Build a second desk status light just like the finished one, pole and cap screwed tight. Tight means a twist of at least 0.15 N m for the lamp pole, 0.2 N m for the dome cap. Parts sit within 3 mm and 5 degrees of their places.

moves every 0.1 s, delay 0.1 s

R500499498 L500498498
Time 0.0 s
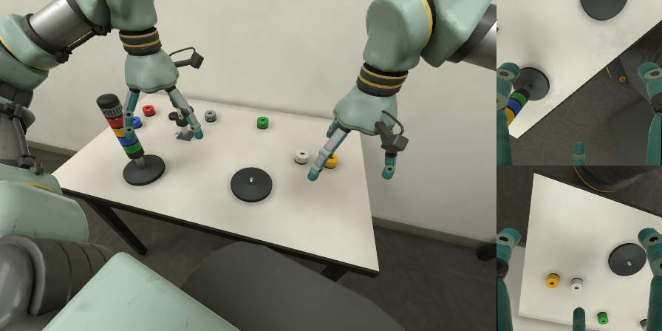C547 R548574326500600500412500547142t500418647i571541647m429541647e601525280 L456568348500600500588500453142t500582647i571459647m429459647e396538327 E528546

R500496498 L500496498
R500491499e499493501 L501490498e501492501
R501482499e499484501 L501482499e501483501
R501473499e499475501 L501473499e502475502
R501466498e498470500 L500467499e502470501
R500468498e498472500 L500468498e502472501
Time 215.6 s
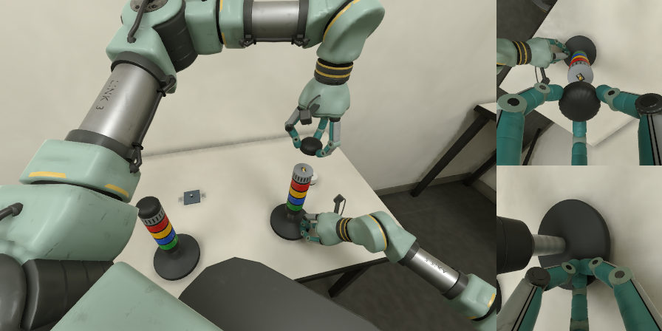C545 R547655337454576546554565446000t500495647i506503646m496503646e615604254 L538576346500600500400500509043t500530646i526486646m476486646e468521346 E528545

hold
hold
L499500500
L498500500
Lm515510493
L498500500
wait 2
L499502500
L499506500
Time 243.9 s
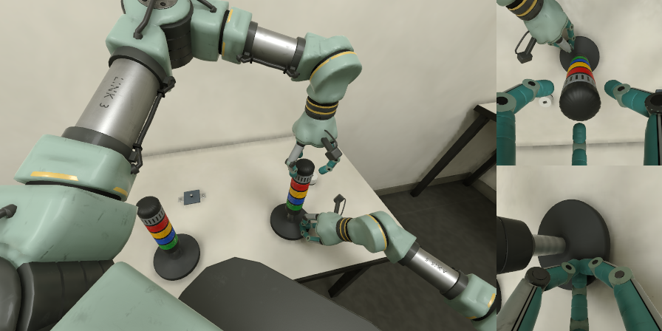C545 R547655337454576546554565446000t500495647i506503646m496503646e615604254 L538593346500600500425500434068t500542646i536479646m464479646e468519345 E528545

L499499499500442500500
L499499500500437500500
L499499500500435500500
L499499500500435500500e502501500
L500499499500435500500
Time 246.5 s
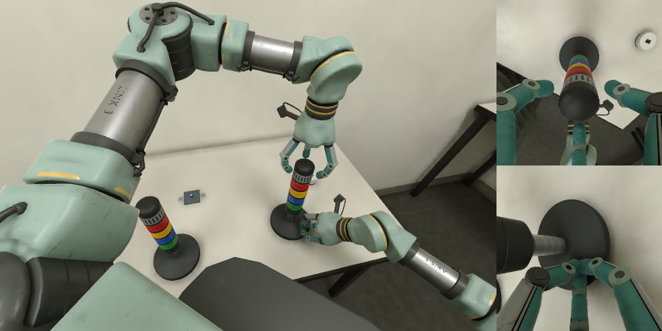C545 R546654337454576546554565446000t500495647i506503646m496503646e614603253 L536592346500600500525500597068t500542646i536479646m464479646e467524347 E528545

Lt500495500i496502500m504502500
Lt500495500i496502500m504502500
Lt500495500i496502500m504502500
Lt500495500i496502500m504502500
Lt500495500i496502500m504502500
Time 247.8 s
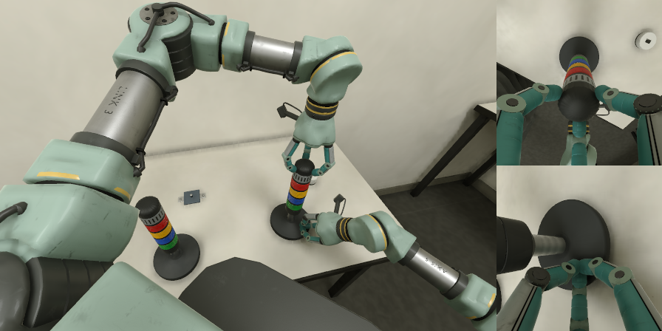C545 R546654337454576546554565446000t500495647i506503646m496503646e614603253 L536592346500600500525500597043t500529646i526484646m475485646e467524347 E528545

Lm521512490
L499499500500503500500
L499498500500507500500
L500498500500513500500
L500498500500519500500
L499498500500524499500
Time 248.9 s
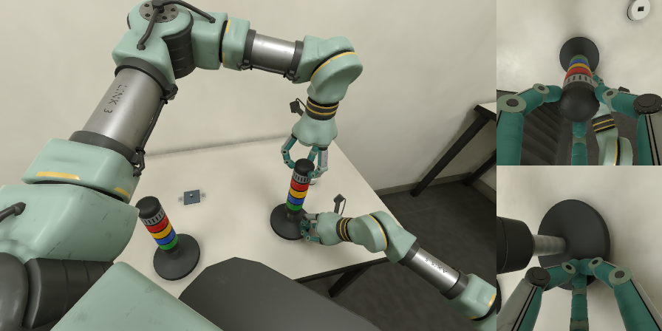C545 R546654337454576546554565446000t500495647i505503646m496503646e614603253 L536592346499600500566500575043t500528646i526484646m475486646e467523347 E528545

L499498500500527500500
L499498500500526500500
L499498500500526500500i480514490m522511490
L499498500500526500500
L499498500500526500500
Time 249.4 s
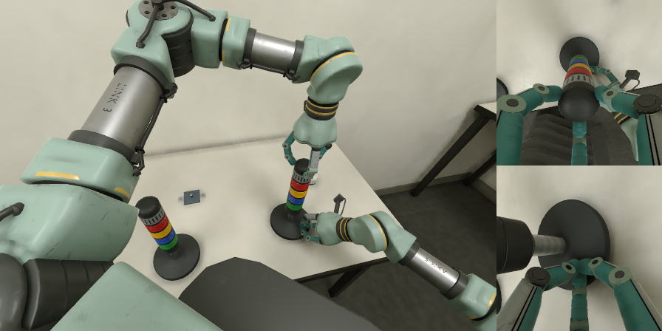C545 R547655337454576546554565446000t500495647i506503646m496503646e615604254 L537593347499600500590500544043t500529646i525484646m475486646e468523347 E528545

L499498500500526500500
L499498501500526500500
L499498501500527500500
L499498501500524500500
L499498501500520500500
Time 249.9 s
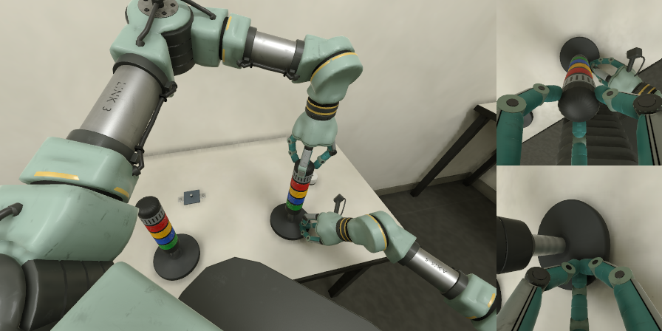C545 R547655337454576546554565446000t500495647i506503646m496503646e615604254 L537593347499600501600501506043t500529646i526484646m475485646e468523346 E528545

L499498501500513500500
hold
hold
hold
L499498501500505500500
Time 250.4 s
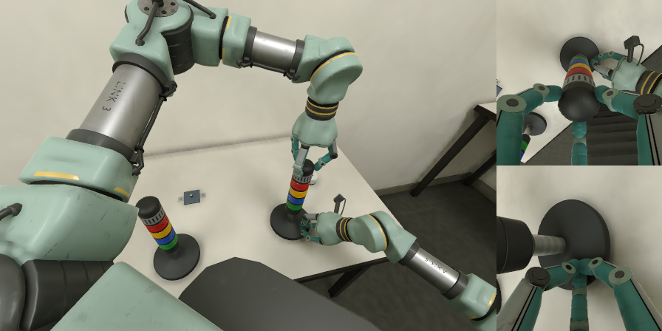C545 R547655337454576546554565446000t500495647i506503646m496503646e615604254 L537593347499600501600501490043t500529646i526484646m475485646e468522346 E528545

L499498500500510500500
L499498500500518500500
L499498500500523500500
L499498500499527500500
L499498500499528500500
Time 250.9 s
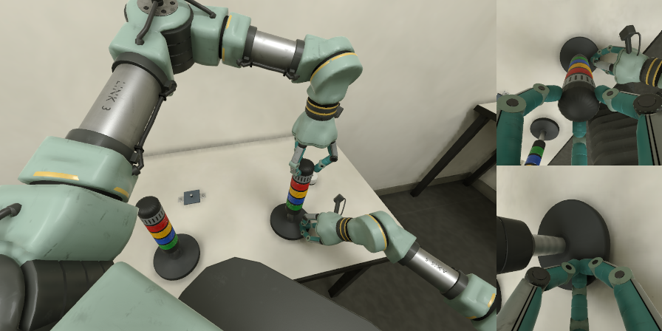C545 R547655337454576546554565446000t500495647i506503646m496503646e615604254 L537593346500600501595501469043t500529646i526484646m475486646e468522346 E528545

L499498500500528500500
L499498500500528500500
L499498500500528500500
L499498500500528500500i480514490m522510490
L499498500500528500500
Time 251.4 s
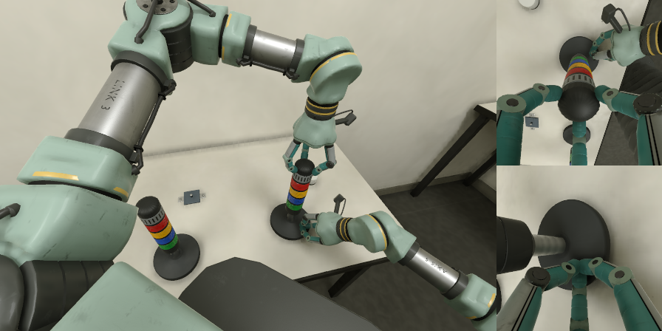C545 R547655337454576546554565446000t500495647i506503646m496503646e615604254 L537593346500600500574500433043t500529646i526484646m475485646e468521346 E528545

L499498500500529500500
L499498500500529500500
L500498500500528500500
L500498500500524500500
L500498500500518500500
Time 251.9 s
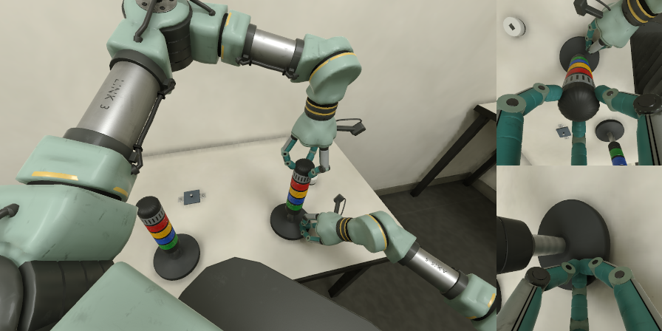C545 R547655337454576546554565446000t500495647i506503646m496503646e615604254 L537594346500600501540500409043t500529646i526484646m475485646e468521346 E528545

L500498500500511500500
hold
hold
hold
L500498500500504500500
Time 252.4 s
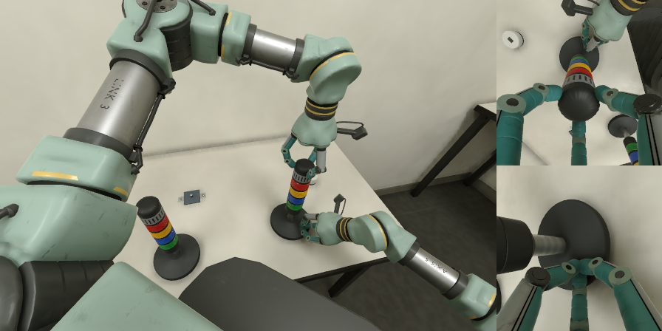C545 R547655337454576546554565446000t500495647i506503646m496503646e615604254 L537594346500600500528500404043t500529646i526484646m475485646e468521346 E528545

L500498500500510500500
L500498500500518500500
L500498500500524500500
L500498500500527500500
L500498500500529500500
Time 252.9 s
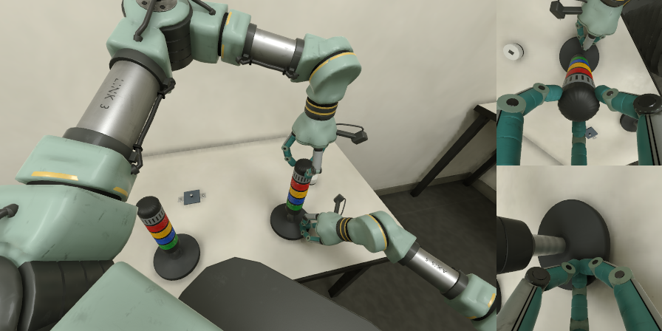C545 R546654337454576546554565446000t500495647i506503646m496503646e614603253 L537592346500600500506500400043t500529646i526484646m475485646e467519345 E528545

L500498500500529500500
L500498500500530500500
L500498500500529500500
L500498500500529500500m520511491
L500498501501529500500
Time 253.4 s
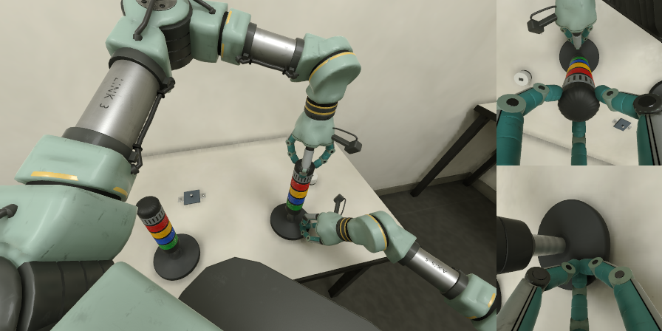C545 R546654337454576546554565446000t500495647i506503646m496503646e614603253 L537592346500600500464500407043t500529646i526484646m475485646e467519345 E528545

L500498501501530500500
L500498500501530501500
L500498500500529501500
L500498500500524500500
L500498500500519500500
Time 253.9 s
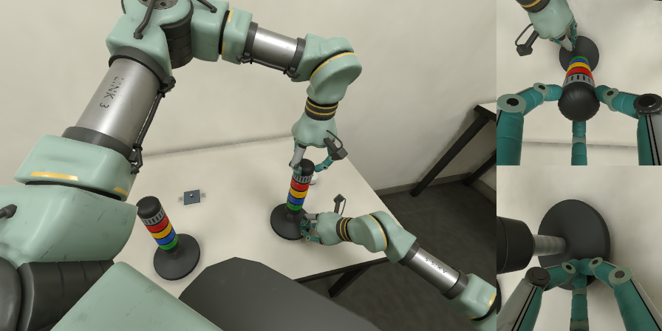C545 R547655337454576546554565446000t500495647i506503646m496503646e615604254 L537594346500600500428500431043t500529646i526485646m475486646e469519345 E528545

L500498500500511500500
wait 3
L500497499
L500496499t500482493i479512491
L500495499
hold
L500495499
hold
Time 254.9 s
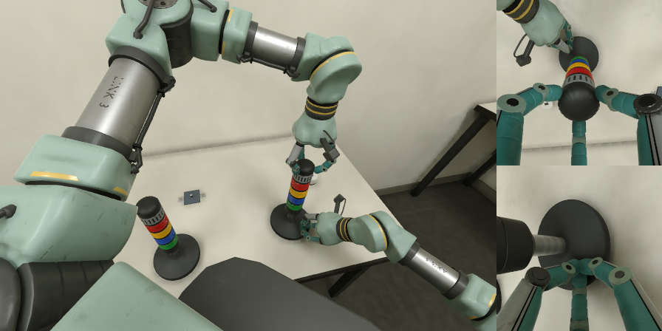C545 R546654337454576546554565446000t500495647i506503646m496503646e614603253 L537592346500600500419500441043t500529646i526484646m475485646e468518345 E528545

hold
Lt500491497i489507496m511506496
Lt500501500i499500500m501500500
Lt500501500i501499500m499499500
Lt500502500i502499500m498499500
Lt500502499i503498499m498498499
Lt500507500i507496500m493496500
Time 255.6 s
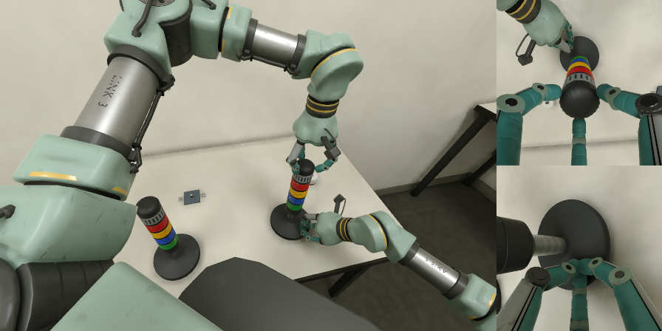C545 R546654337454576546554565446000t500495647i506503646m496503646e614603253 L537591346500600500419500441049t500532647i528483646m472484647e468517344 E528545

Lt500510500i508496500m491495500
L499500500
Lt500504500
hold
L499500500
L499502499
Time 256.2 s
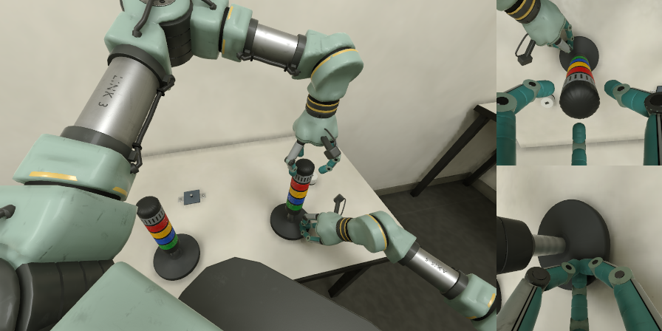C545 R546654337454576546554565446000t500495647i506503646m496503646e614603253 L537591346500600500419500441068t500542647i536479646m464479647e468517345 E528545

L499503499
hold
L499501500500494500500
L499500500500484500500
L499500500500468500500
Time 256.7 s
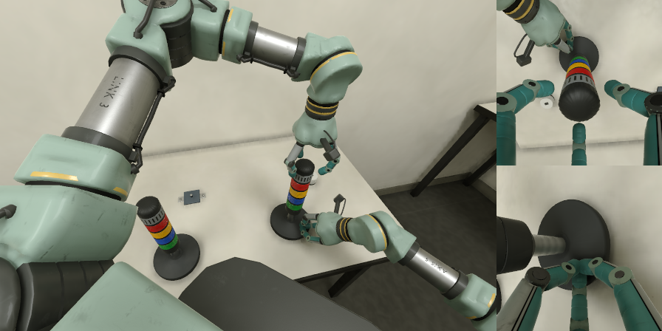C545 R546654337454576546554565446000t500495647i506503646m496503646e614603253 L537592346500600500420500440068t500542647i536479646m464479647e468518345 E528545

L499499500500452500500
L499499500500440500500
L499499500501435500500
L500499500501433500500
L500499500501433499500
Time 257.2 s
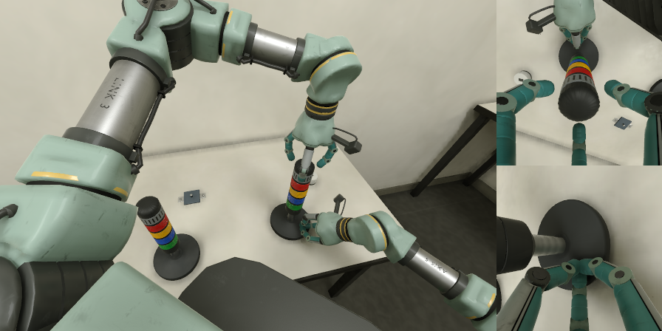C545 R546654337454576546554565446000t500495647i506503646m496503646e614603253 L537592346500600500476500403068t500542647i536479646m463479647e468519345 E528545

L500499500500433499500e501502500
L499499499500433499500
L499499499500433500500
L500499499500433500500
L500499500500433500500
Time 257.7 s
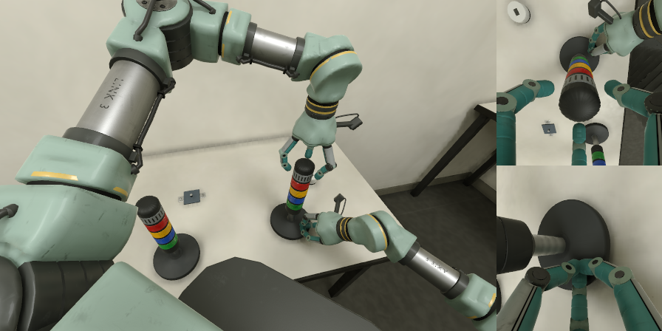C545 R546654337454576546554565446000t500495647i506503646m496503646e614603253 L537592346500600500568500427068t500542647i536479646m463479647e467519345 E528545

L499499500500433500500
L499499500500433500500
L499499500500433500500
L499499500500433500500
L499499499501433500500
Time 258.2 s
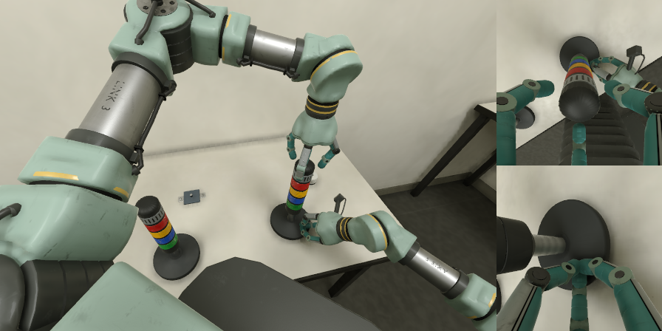C545 R546654337454576546554565446000t500495647i506503646m496503646e614603253 L536592346499600500599501517068t500542647i536479646m463479647e467521346 E528545

L499500499501433500500
L500500499501433500500
L500500500500433499500
L500499500500433499500
L499499500500433500500
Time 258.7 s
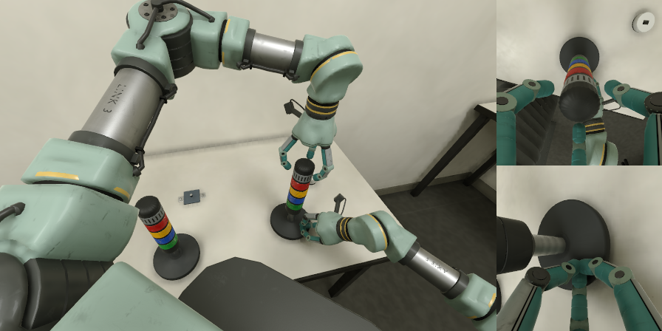C545 R546654337454576546554565446000t500495647i506503646m496503646e614603253 L536592346500600500540500592068t500542647i536479646m463479647e467523347 E528545

L499499499500434500500
L499499500500434500500
L500500500500433500500
L499499499500433500500
L499499500500433500500
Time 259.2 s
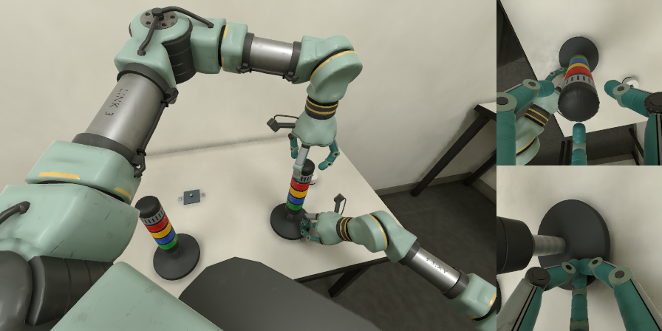C545 R546654337454576546554565446000t500495647i506503646m496503646e614603253 L536592346500600500446500584068t500542647i536479646m463479647e466526348 E528545

L499498499500439500500
L500499500500449499500
L500499499500465500500
hold
L499499500500493500500
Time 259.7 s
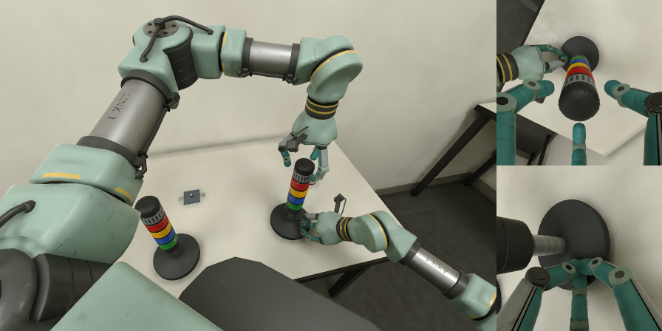C545 R546654337454576546554565446000t500495647i506503646m496503646e614603253 L537592346500600500401500516068t500542647i536479646m463479647e466530349 E528545

hold
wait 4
L500500499
hold
hold
hold
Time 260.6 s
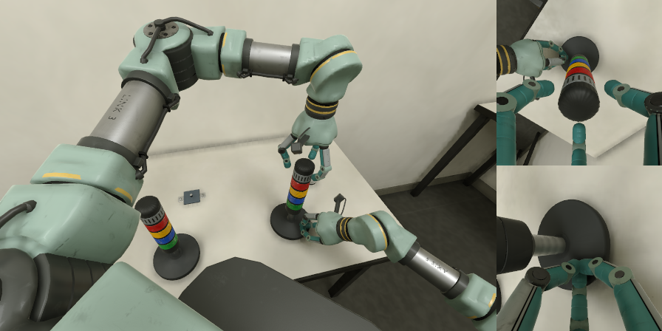C545 R546654337454576546554565446000t500495647i506503646m496503646e614603253 L537592346500600500400500510068t500542647i536479646m463479647e466530349 E528545

Lt500496500i497502500m504502500
Lt500495500i496502500m504503500
Lt500495500i496502500m505503500
Lt500495500i496502500m505503500
Lt500495500i496503500m505503500
Lt500495500i496502500m505503500
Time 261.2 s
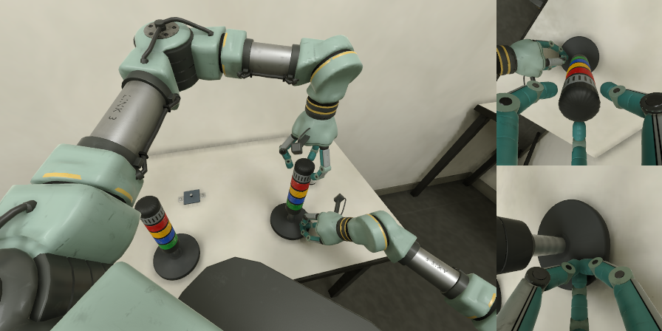C545 R546654337454576546554565446000t500495647i506503646m496503646e614603253 L537592346500600500400500510057t500536647i532481646m469482647e466530349 E528545

Lt500495500i496502500m505503500
Lt500495500i496502500m505503500
Lt500500499m501500500
Lt500496499i497502499m505503498
Lt500489497i489507496m513508495
Lt500482494i481511491m521512490
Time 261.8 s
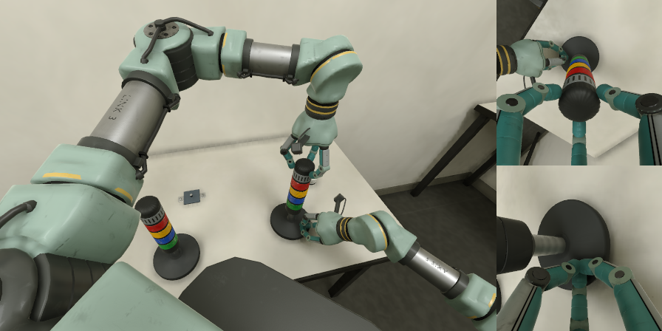C545 R546654337454576546554565446000t500495647i506503646m496503646e614603253 L537592346500600500400500510046t500531647i527484646m474485647e466530349 E528545

Lt500481493i478512490m523513489
Lt500482493
Lt500483493i479512491
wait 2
L500498500500506500500
L500498500500512500500
L500498500500521500500
L500498500501527500500
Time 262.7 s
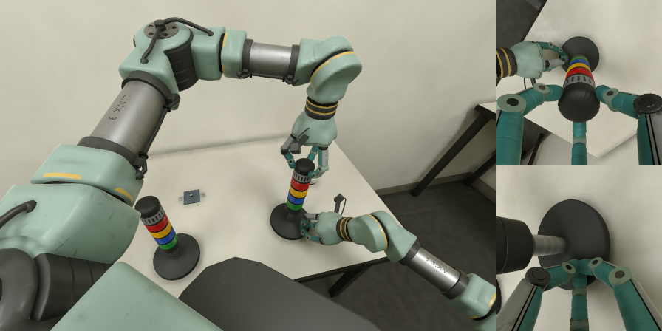C545 R546654337454576546554565446000t500495647i506503646m496503646e614603253 L537592346500600500402500518043t500529646i526485646m475486646e466530349 E528545

L500499500501531500500
L500499500500533500500
L500499500500533500500
L500499500500533500500
L500499499500533500500
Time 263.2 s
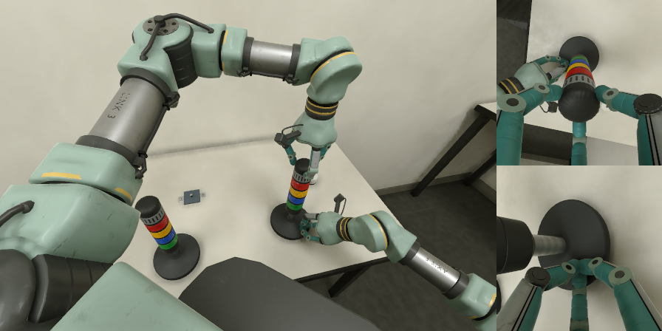C545 R546654337454576546554565446000t500495647i506503646m496503646e614603253 L537592346500600500417500556043t500529646i526485646m475486646e467528348 E528545

L499499499500533500500
L499499499500533500500
L499499499500533500500
L499499499500533500500
L499498499500533500500
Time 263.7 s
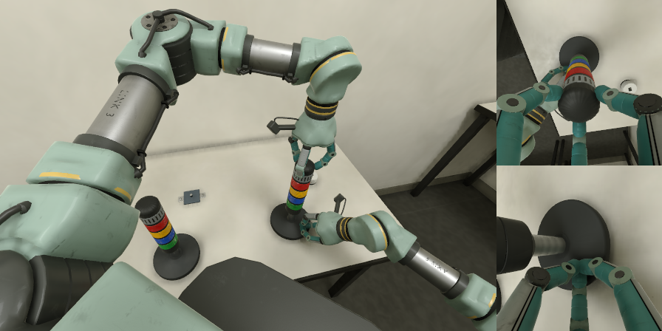C545 R546654337454576546554565446000t500495647i506503646m496503646e614603253 L536592346500600500453500588043t500529646i526485646m475486646e466527348 E528545

L499498499500533500500
L500498499500533500500
L500498499500533500500
L500498499500533500500
L500498500500533500500
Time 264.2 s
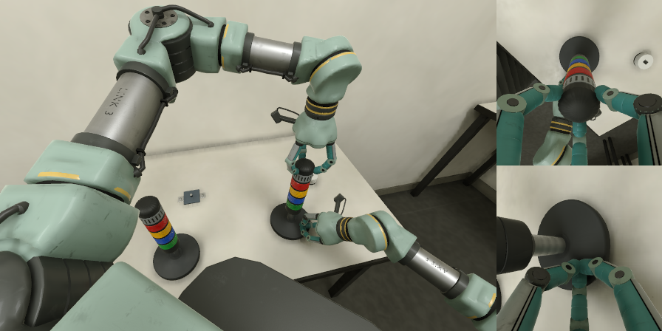C545 R546654337454576546554565446000t500495647i506503646m496503646e614603253 L536592346500600500500500600043t500529646i526485646m475486646e467525347 E528545

L500498500500533500500
L499498500500533500500
L499498500501533500500
L499498500501533500500
L499498500500532500500
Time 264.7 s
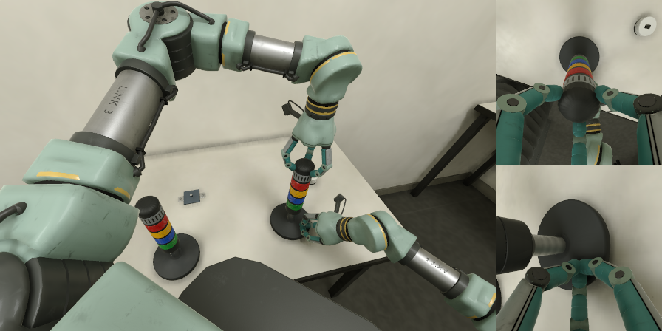C545 R546654337454576546554565446000t500495647i506503646m496503646e614603253 L536592346500600500552500586043t500529646i526485646m475486646e467524347 E528545

L499498500500527500500
L499498500500521500500i479511490
L499498500500513500500
hold
hold
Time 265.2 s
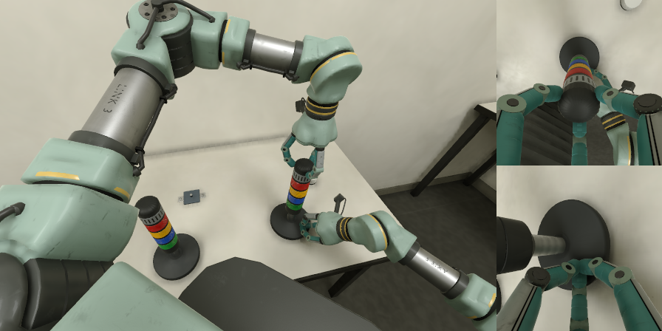C545 R546654337454576546554565446000t500495647i506503646m496503646e614603253 L536592346499600500577500564043t500529646i525485646m474486646e467523347 E528545

hold
L499498499500504500500
L499498499500509500500
L499498499500516500500
L499498500500521500500
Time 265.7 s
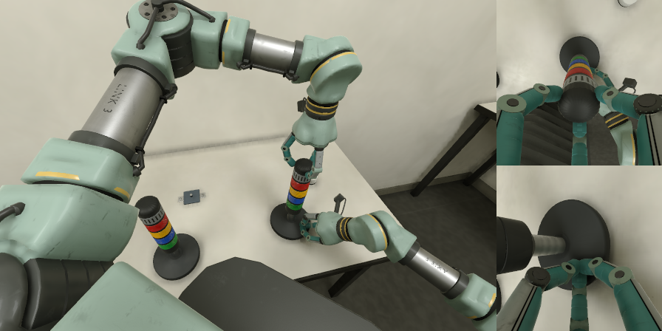C545 R546654337454576546554565446000t500495647i506503646m496503646e614603253 L536592346499600500580501560043t500529646i525484646m474486646e467523347 E528545

L499498499500524500500
L499498499500525500500m523511490
L499498499500525500500
L499498500500525500500
L499498500500525500500
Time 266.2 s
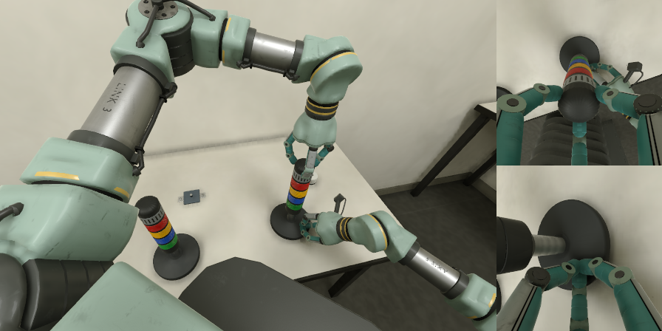C545 R546654337454576546554565446000t500495647i506503646m496503646e614603253 L536592346499600500595501530043t500529646i525485646m475486646e467522346 E528545

L499497500500525499500
L499497500500526499500
L499497500500525500500
L499497499500521500500
L499498499500516500500
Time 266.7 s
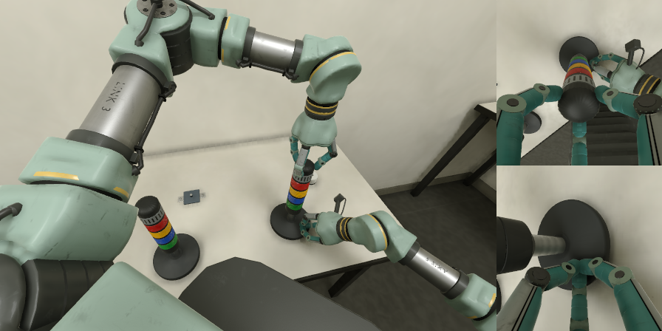C545 R546654337454576546554565446000t500495647i506503646m496503646e614603253 L536592346500600500600500493043t500529646i525485646m474486647e467521346 E528545

L499498499500510500500m524511489
hold
hold
hold
L499498500500504499500
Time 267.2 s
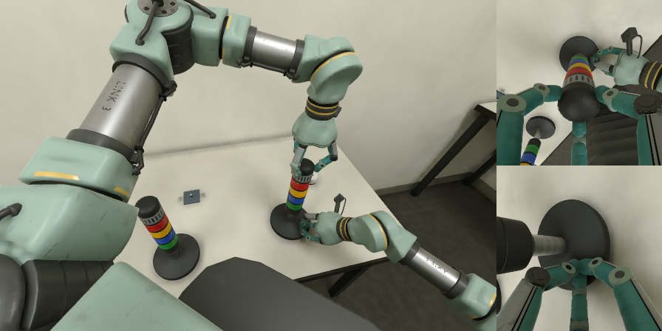C545 R546654337454576546554565446000t500495647i506503646m496503646e614603253 L536592346499600500597501478043t500528646i525485646m475485646e467521346 E528545

L499498500500509499500
L499498500500516500500
L499498500500522500500
L499498500500525500500
L499498500500526500500
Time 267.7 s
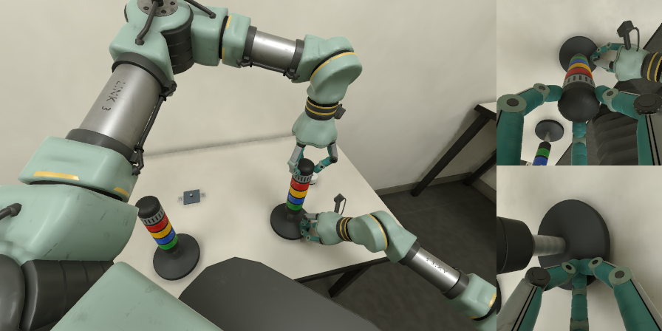C545 R546654337454576546554565446000t500495647i506503646m496503646e614603253 L537592346499600500593501463043t500528646i525485646m475485646e467521346 E528545

L499498500500526500500
L500498500500527500500
L499498500500527499500
L499498500500526499500
L499498500500522500500
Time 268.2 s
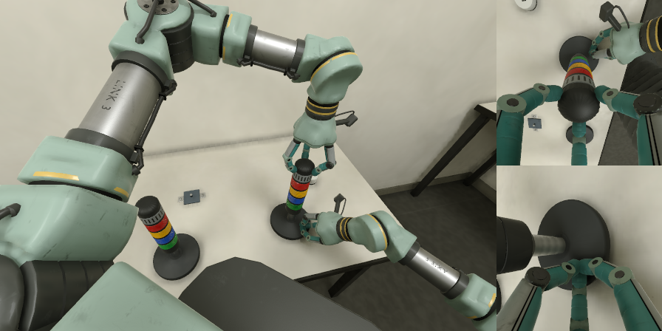C545 R546654337454576546554565446000t500495647i506503646m496503646e614603253 L537592346499600500571500430043t500528646i525485646m475485646e468520346 E528545

L499498500500517500500
hold
hold
L499498500500501500500
hold
